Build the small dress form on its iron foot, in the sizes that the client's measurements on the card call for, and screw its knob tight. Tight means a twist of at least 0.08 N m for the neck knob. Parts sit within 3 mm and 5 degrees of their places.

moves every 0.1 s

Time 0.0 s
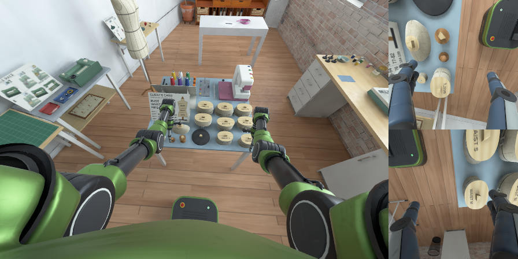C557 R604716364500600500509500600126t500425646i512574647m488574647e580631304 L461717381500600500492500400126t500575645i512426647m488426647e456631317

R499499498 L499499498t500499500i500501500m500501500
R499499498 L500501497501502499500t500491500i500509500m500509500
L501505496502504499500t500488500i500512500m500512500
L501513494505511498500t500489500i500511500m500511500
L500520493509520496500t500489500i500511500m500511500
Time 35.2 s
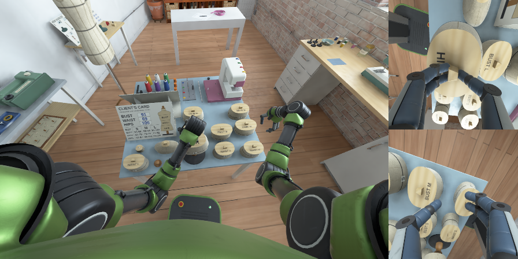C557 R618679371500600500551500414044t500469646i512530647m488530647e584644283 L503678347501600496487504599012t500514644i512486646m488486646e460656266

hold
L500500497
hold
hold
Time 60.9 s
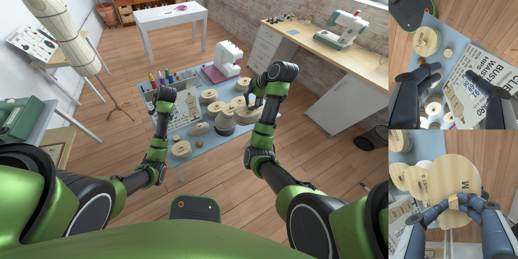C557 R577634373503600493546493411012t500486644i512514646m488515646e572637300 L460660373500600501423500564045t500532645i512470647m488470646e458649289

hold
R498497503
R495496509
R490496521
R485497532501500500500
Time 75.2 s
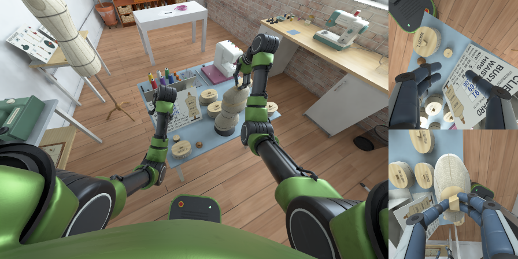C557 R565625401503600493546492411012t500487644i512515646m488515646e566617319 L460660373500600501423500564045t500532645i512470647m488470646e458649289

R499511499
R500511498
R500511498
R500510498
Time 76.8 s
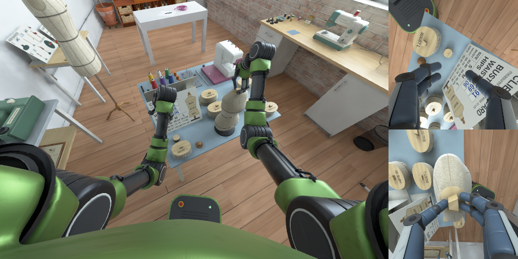C557 R565631401503600493546492411023t500481644i512522647m488522647e566620317 L460660373500600501423500564045t500532645i512470647m488470646e458649289

Rt500487501i500505500
Rt500489501
Rt500491501
R500499499t500487501i500506500m500506500 L501500501501499499500t500508500i500491500m500491500
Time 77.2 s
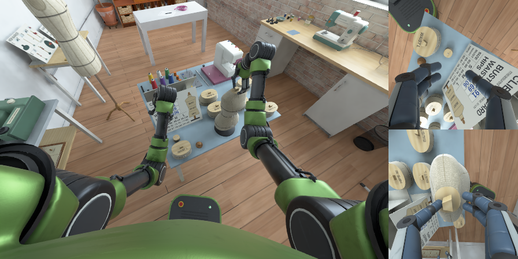C557 R565631402503600493546493411037t500471645i512525647m488525647e566620317 L460660373500600501423500564045t500532645i512470647m488469646e458649289

R500494499t500488501 L504501503502497497500t500515500i500485500m500485500
R500487499t500490501 L510504507505492492500
R499478499t500497500m500502500 L516507512508486486500
R497471494500499500500t500505500 L522510516511480481500
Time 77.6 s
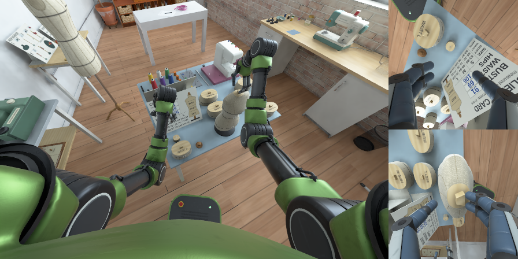C557 R565627401503600493546492411052t500461646i512530647m488530647e566619318 L464661376510599507417504556073t500546645i512456647m488455647e458649289

R492467486500497500500t500507500 L525513519512475476500
R485472474500494500500 L526514520512471474500
R476484460500490500500 L525513520511468473500
R469499449500487501500 L522512520510467473500
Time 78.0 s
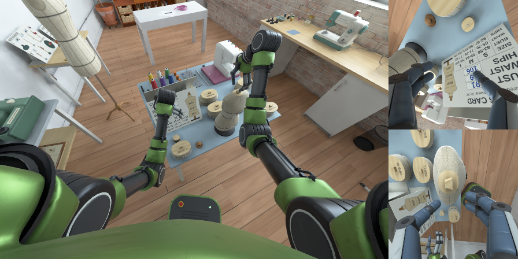C557 R560619392504600494552493415046t500468646i512531647m488530647e565619318 L473666384532591527407525528074t500546645i512455647m488455646e457650288

R465514444500485501500t500501500 L518511519508466473500
R465525443500483502500 L514510518507466473500
R465534444500482502500 L510511516506465474500
R467540446500481502500 L506511516505464475500
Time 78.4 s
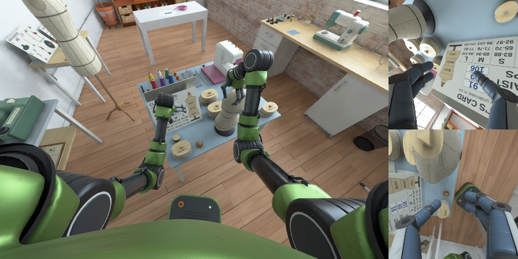C557 R549627374503600496568495427045t500468646i512531647m488530647e560632307 L478669391542576550414551495074t500546645i512455647m488455646e456651285

R468545449500480502500 L503511515503464475500
R470549452500479502500 L499511513502463476500
R472552454501479502500 L496512511501463476500
R473554456501480502500 L492513509500463477500
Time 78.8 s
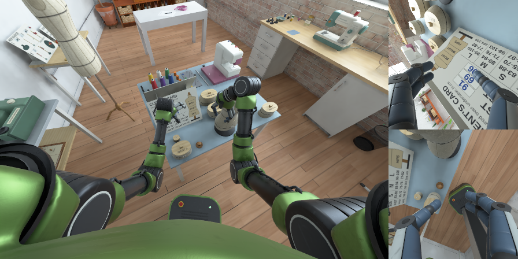C557 R539644359502600497583497445045t500468646i512531647m488530647e557644290 L478673396536563568441572465074t500546645i512455647m488455646e455652283

R474555458501481502500 L489514508499462477500
R476557460501482502500 L487515506498462478500
R477559462501483501500 L486518504496462478500
R479558465501485501500 L485519501495462479500
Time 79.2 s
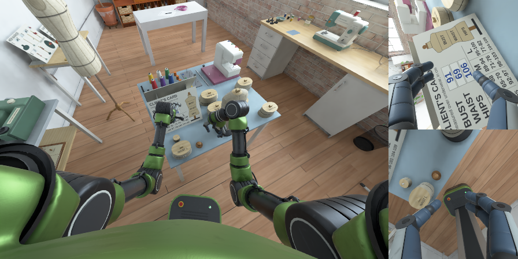C557 R531663346502600499593498463045t500468646i512531647m488530647e557653271 L473679399519558579481581445074t500546645i512455647m488455646e454653281

R480554468501487501500 L484521498494462479500
R484545474501490501500 L484522495494462479500
R489533480 L484523493493462479500
R493521488500497501500 L484524491492462480500
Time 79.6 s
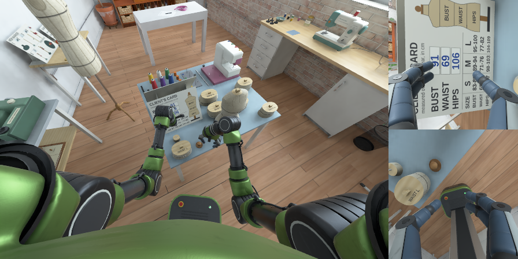C557 R525677338501600500596499473045t500468646i512531647m488530647e558656257 L467686398498562579527576441074t500546645i512455647m488455646e454653280

L485525489491462480500
R499504497 L487526486490462480500
L489527483489463480500
L491527481488463481500
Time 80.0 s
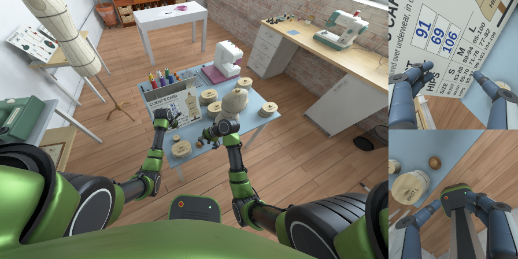C557 R525679337500600500597500474045t500468646i512531647m488530647e558656255 L463696393482573566566559454074t500546645i512455647m488455646e453653279

R500499499 L494526480487463481500
L496526479486463481500
L499525479486463480500
L502525478485464480500
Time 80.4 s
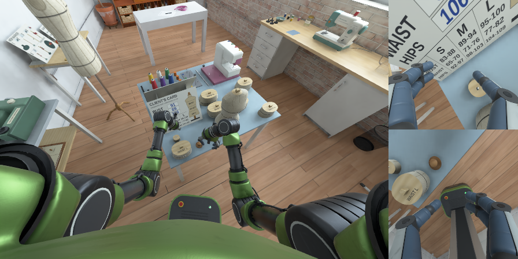C557 R525679337500600500597500474045t500468646i512531647m488530647e558656255 L461705386476587544591536481074t500546645i512455647m488455646e452653279

L506523478485464480500
L509522478484465480500
L511520480484465480500
L513520482484466480500
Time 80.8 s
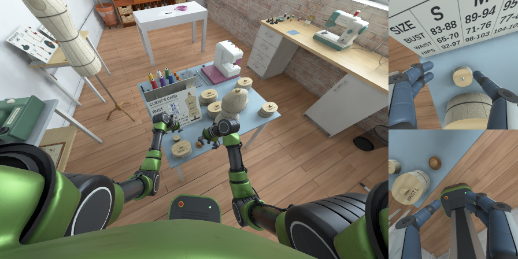C557 R525679337500600500597500474045t500468646i512531647m488530647e558656255 L464713378484597518598513516074t500546645i512455647m488455646e452653279

L515519484484468481500
L514518487487473484500
L510516491491481489500
L506511495495489494500
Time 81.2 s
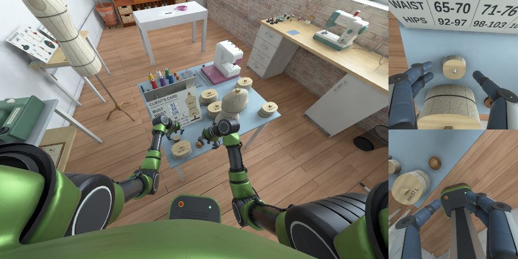C557 R525679337500600500597500474045t500468646i512531647m488530647e558656255 L469719374498600501590501543074t500546645i512455647m488455646e451653280

L502506497
hold
L500500499
hold
hold
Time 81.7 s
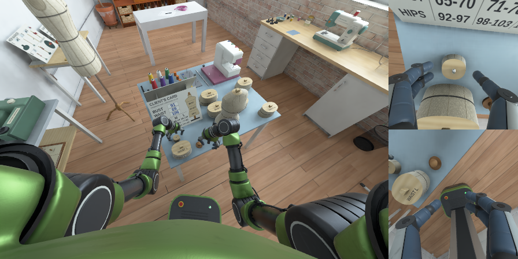C557 R525679337500600500597500474045t500468646i512531647m488530647e558656255 L469720374500600500589500545074t500546645i512455647m488455646e451653280

L500505499500499500500
L500511499t500497500i500503500m500503500
L500516499500498499500t500493500i500505500m500505500
L500517500t500497500i500503500m500503500
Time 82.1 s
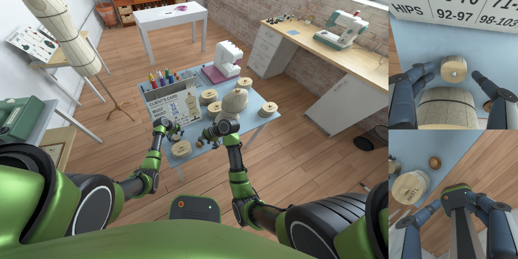C557 R525679337500600500597500474045t500468646i512531647m488530647e558656255 L469724374500600500589500547068t500543645i512458647m488458646e451653281

L500512500t500492500i500506500m500507500
Lt500501500i500499500m500499500
Li500499500m500499500
Lt500496500i500504500m500504500
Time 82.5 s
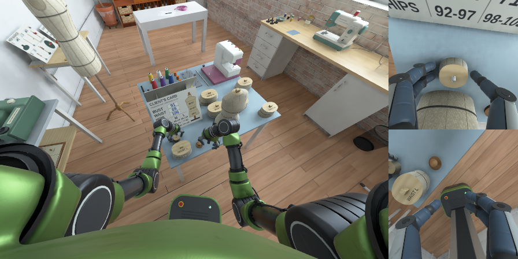C557 R525679337500600500597500474045t500468646i512531647m488530647e558656255 L469726374501600500588500547066t500542645i512459647m488459647e451653281

Lt500495500m500505500
hold
Lt500495500i500505500m500505500
Lt500495500i500505500m500505500
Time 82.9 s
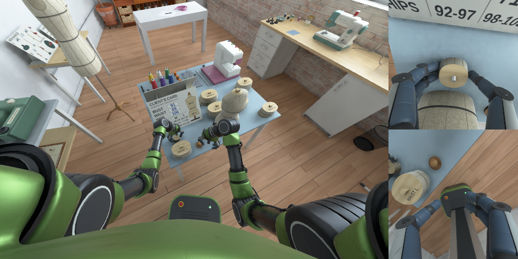C557 R525679337500600500597500474045t500468646i512531647m488530647e558656255 L469726374501600500588499547053t500535646i512465647m488465647e451653281

Lt500495500i500505500m500505500
Lt500498500i500505500m500505500
Lt500495499m500504499
Lt500483495i500512497m500512497
Lt500472491i500520495m500520495
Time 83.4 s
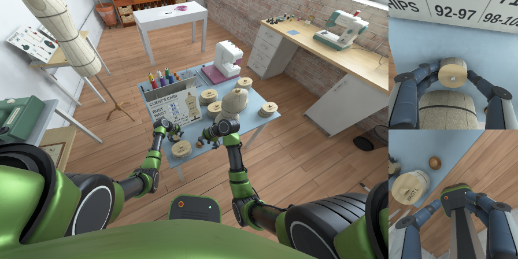C557 R525679337500600500597500474045t500468646i512531647m488530647e558656255 L469726374501600500588500547047t500532645i512468647m488468646e451653281

Lt500469488i500523493m500523493
L500496499t500470489i500524493m500525493
L500493499
L500488499
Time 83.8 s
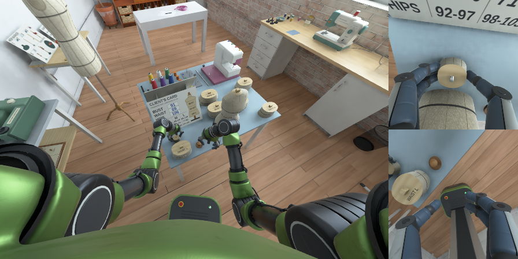C557 R525679337500600500597500474045t500468646i512531647m488530647e558656255 L469725374501600500588499547046t500531644i512468647m488467646e451653281

L500484499
L500483499
L500484499
hold
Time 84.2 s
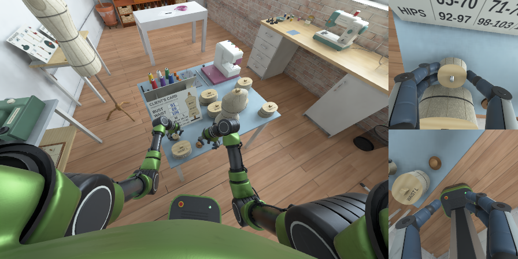C557 R525679337500600500597500474045t500468646i512531647m488530647e558656255 L469720374501600500588499547046t500531644i512468647m488467646e451653280

hold
hold
hold
R500504499 L502493499
R500511499 L504486500
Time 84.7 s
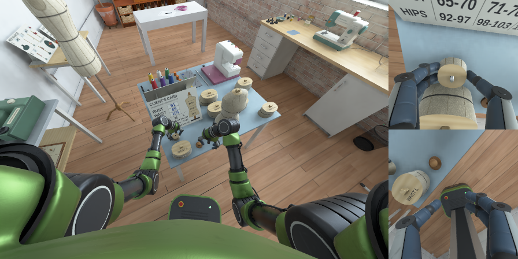C557 R525679337500600500597500474045t500468646i512531647m488530647e558656255 L469719374501600500588499547046t500531644i512468647m488467646e451653280

R500523499 L511473501
R501533499 L518462502
R501540499 L527451503500500501500
R501542499 L533444504
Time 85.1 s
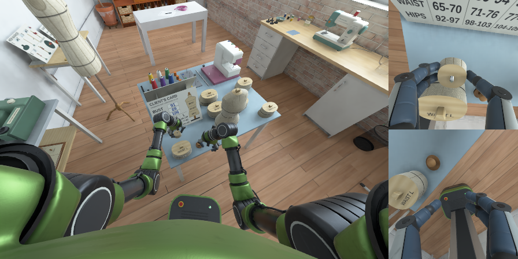C557 R525689338500600499597500474045t500468646i512531647m488530647e559657252 L474708375500600500588500547046t500531644i512468647m488467646e453653280

R500535498 L537441505
R500525498 L538440505
R500513499 L539441505
L540441506
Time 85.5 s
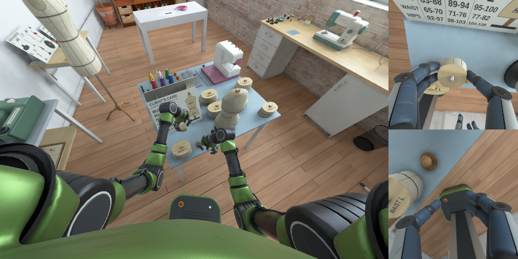C557 R525699337500600499597500474045t500468646i512531647m488530647e559657249 L487689377500600500588500547046t500531644i512468647m488468646e456651285

L541442505
L541442505500500501500
L542443505
L543443506
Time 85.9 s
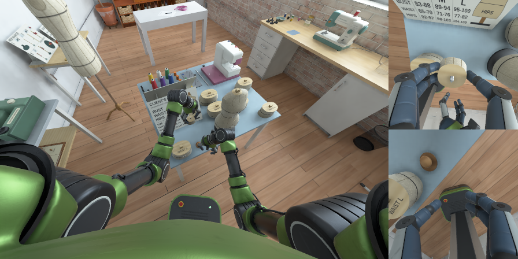C557 R525699337500600500597500474045t500468646i512531647m488530647e559657249 L500670379499600500588501547046t500531644i512468647m488468646e463646294

L543444506t500472490i500525492
L544444506
L544445506
L545445506
